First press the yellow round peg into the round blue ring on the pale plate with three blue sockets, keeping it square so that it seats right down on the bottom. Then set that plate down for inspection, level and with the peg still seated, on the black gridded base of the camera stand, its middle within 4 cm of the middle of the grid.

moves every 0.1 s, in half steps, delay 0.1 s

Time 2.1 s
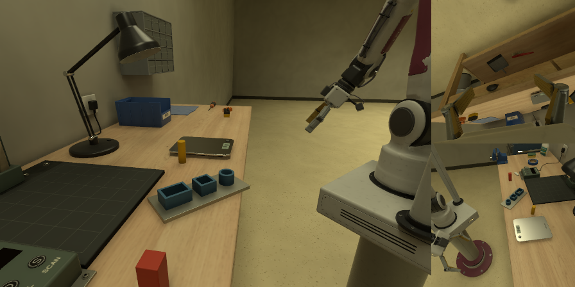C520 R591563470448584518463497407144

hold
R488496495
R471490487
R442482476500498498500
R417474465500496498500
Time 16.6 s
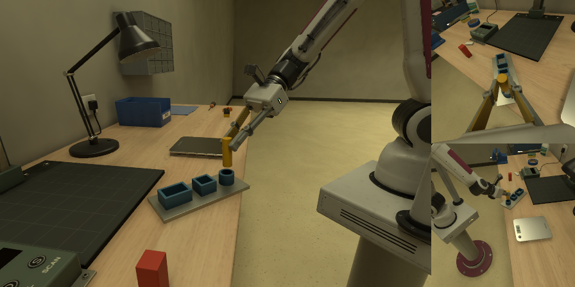C520 R510549387438565457444502583024

R500512500
R500508500
R500506500
hold
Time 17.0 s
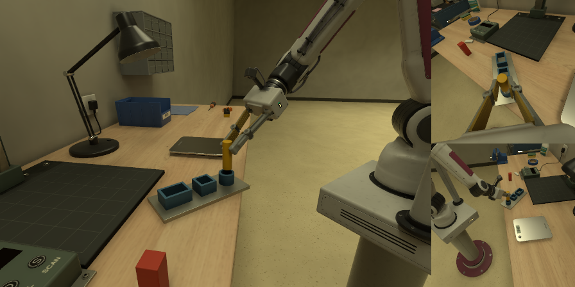C520 R510551387438565457443500582024

R500502500
R500502500
hold
hold
hold
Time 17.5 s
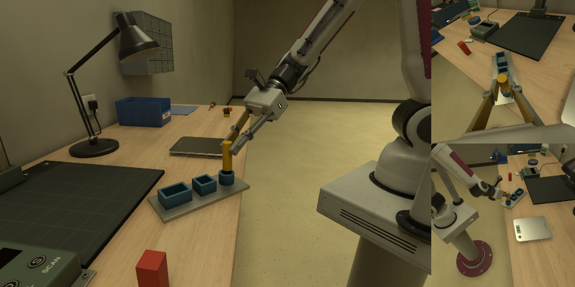C520 R510552387438566457443500582024

R498502502504496502500
R498504502508494503500
R498504502508494503500
R500504500506494503500
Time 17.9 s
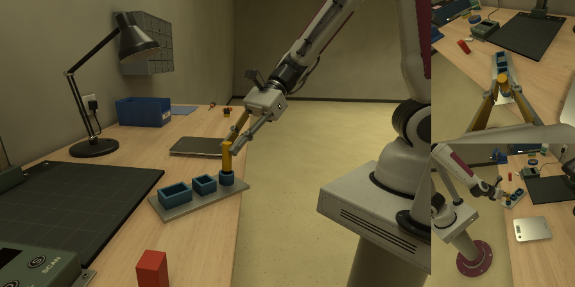C520 R510552388438566457441498581024

R500502500
hold
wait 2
R500502500
R500506500
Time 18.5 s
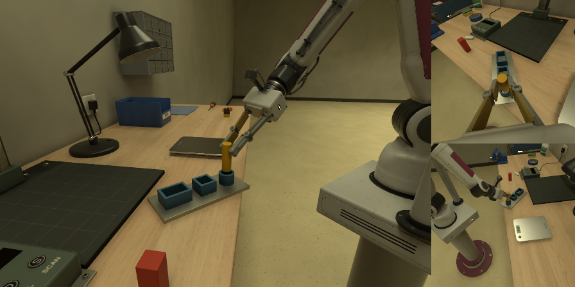C520 R510553388438566457440496580024

R500510500
R500512500
R500514500
R500514500
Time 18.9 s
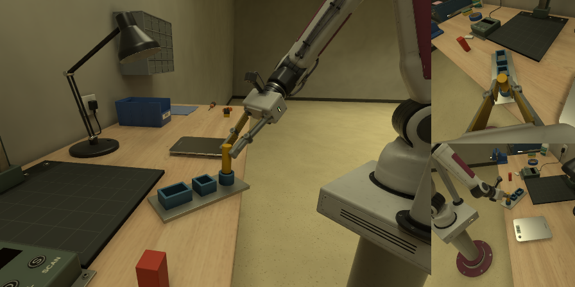C520 R509554388438566457440496580024

R500514500
R500514500
R500514500
R500514500
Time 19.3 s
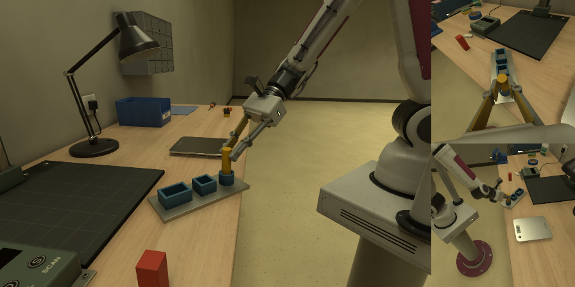C520 R509557388438566457440496580024

R500514500
R500514500
R500514500
R500514500
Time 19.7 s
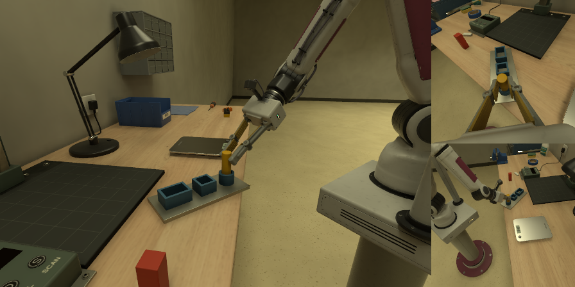C520 R509559388439566457440496580024

R500514500
R500514500
R500512500
R500512500
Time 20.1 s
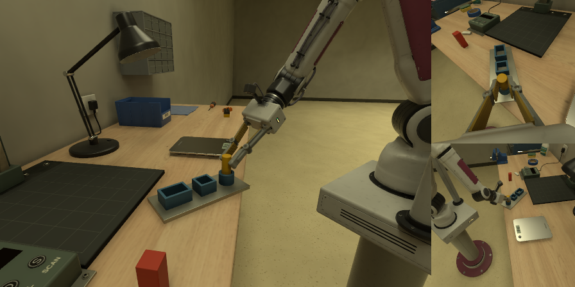C520 R509561388439566457440496580024

hold
R500508500502500498500
R500500500500500500500
R500500500502500498500
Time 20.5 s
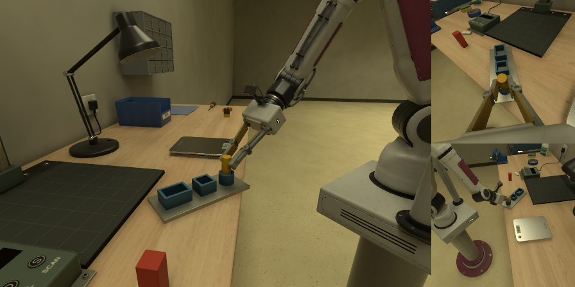C520 R509562388438566457440496580024

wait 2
R500500500500500500500
hold
R500500500500500500540
R500500500500500500540
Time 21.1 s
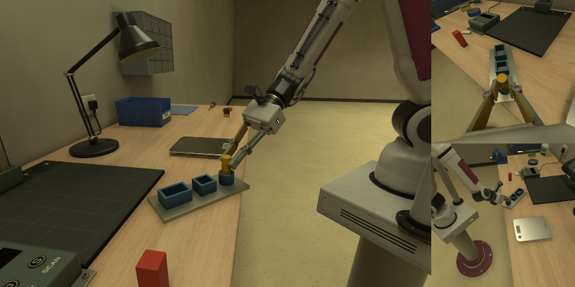C520 R509562388439566457440495580024

R500500500500500498540
R500500500500500500540
R500500500500500500535
hold
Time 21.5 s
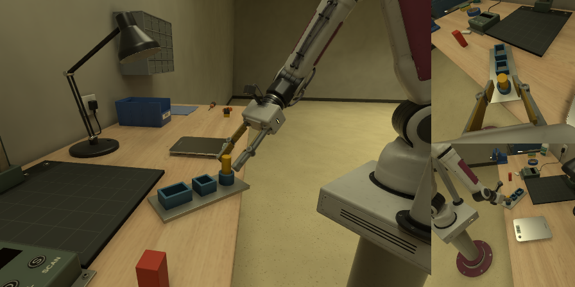C520 R509562388439566457440496580062

hold
hold
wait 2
R485508488505502494500
R468518477507502487500
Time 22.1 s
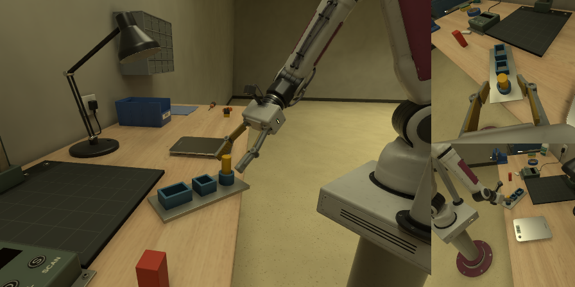C520 R509562388439566457440496580072

R452530463510504479500
R442534458513506473500
R440534457513506471500
R440532459515506473500
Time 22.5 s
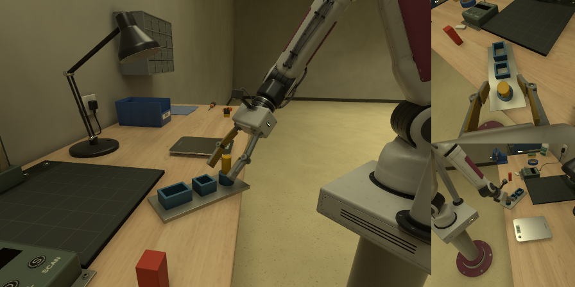C520 R503566383445574461441498580072

R449526466512506481500
R461520472507504489500
R476512483
R489506491
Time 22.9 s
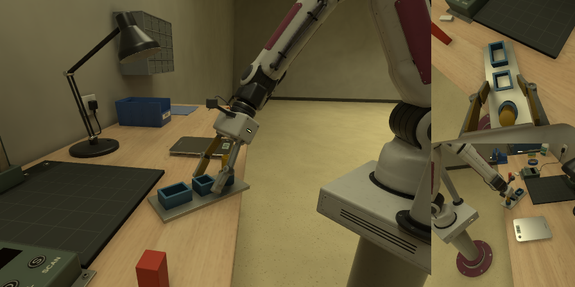C520 R494571377454583469443500582072

hold
R498500498500500500460
R500500500500500500460
R500500500500500500460
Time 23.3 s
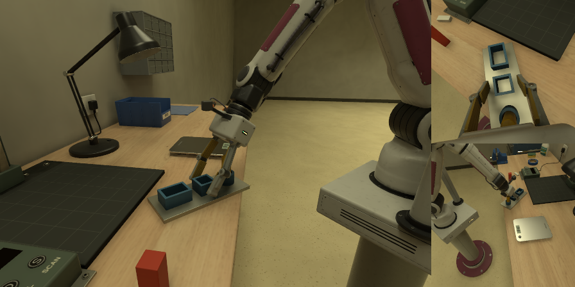C520 R493571375455584469443500582072

R500500500500500500460
R500500500500500500460
R500500500500500500490
R500500500500500500490
R500500500500500500490
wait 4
R498482500
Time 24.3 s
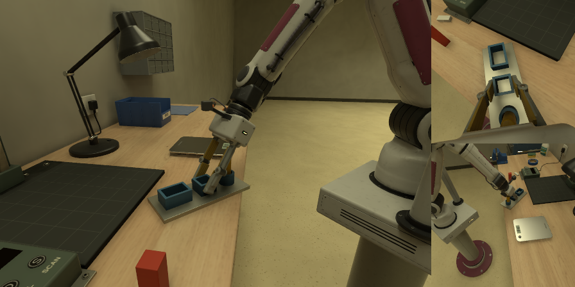C520 R493571375455584469443500582044

R492462499
R468440497
R440434496
R406444494500504502500
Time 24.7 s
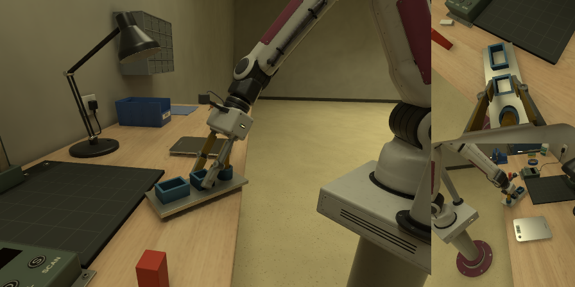C520 R490566375456584469443500582044

R384466492500506502500
R371482488500510502500
R367492488500514502500
R365494488498518504500
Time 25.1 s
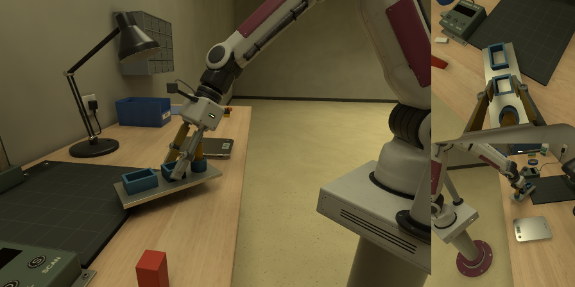C520 R471561374455585471446500584044

R365494488500522504500
R365494488500522504500
R365492486500522504500
R371492488498522504500
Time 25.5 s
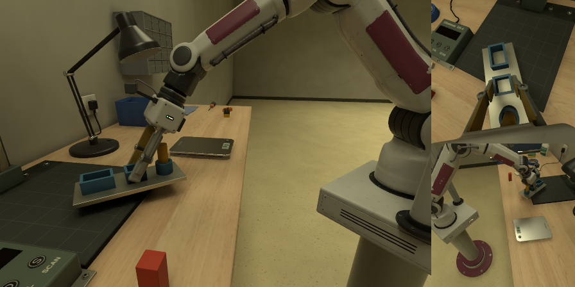C520 R449561372452585477456500590044

R376494489498520504500
R386496490498518504500
R396498491499516506500
R410502491499512506500
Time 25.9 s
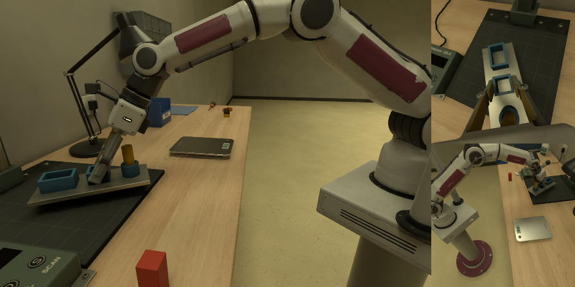C520 R429561370450585482466500594044

R424512492499510506500
R442520496
R462522496
R480518498
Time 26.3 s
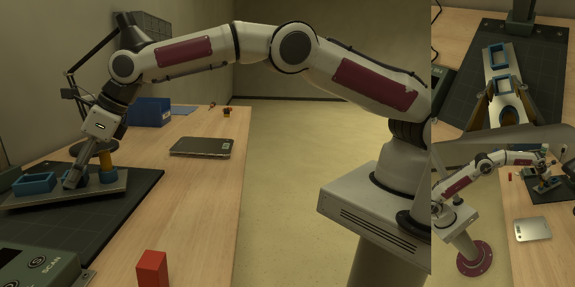C520 R417564369448584485471500596044

R492508499
hold
hold
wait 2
R500496500
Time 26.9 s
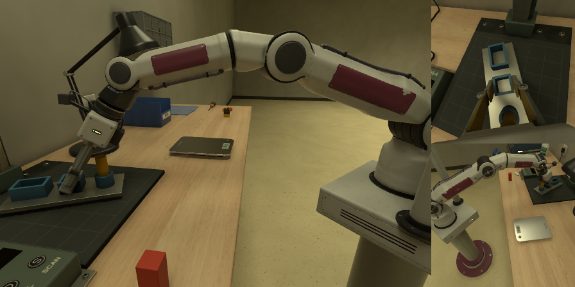C520 R415566369447583484471500596044

R500500500500500500500
R500504500
R500508500
R500506500
R502506500
